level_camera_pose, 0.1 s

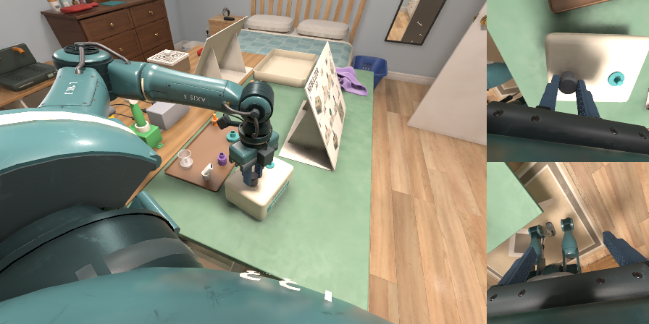R 319 218 -8, 0 100 0, 72 0 -69, 110. L 24 416 359, 0 100 0, 74 0 67, 28. Base. Head 44 45. Camera 535, 0 71 70, 100 0 0
R580554248500600500572500431110 L506604340500600500574500567028 B500500500 E500500

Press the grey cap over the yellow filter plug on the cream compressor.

L506605340500600500574500567000
